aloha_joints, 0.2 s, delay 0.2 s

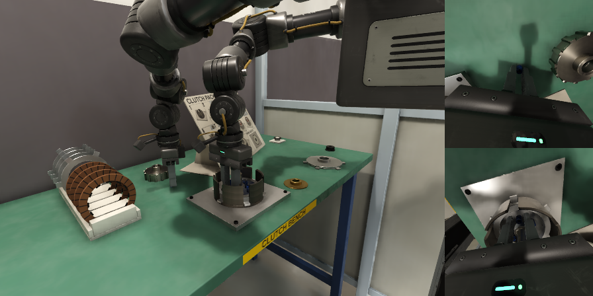R joints 88 -12 -117 95 -64 -5 -61, 388 52 44, 0 0 -100, 98 -21 0, 22. L joints 84 -5 -123 53 -59 14 22, 601 58 18, 0 0 -100, 75 -66 0, 12. Torso joints 830. Base. Camera 71 524 328, 56 -78 -29, -82 -57 -4
[1.465, -0.087, -2.155, 0.917, -1.035, 0.249, 0.379, 0.11, 1.528, -0.218, -2.046, 1.662, -1.110, -0.087, -1.060, 0.20, 0.830, 0.000, 0.000, 0.000]

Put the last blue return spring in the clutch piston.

[1.466, -0.086, -2.155, 0.917, -1.035, 0.248, 0.379, 0.00, 1.543, -0.215, -2.034, 1.676, -1.119, -0.078, -1.050, 0.17, 0.830, 0.000, 0.000, 0.000]
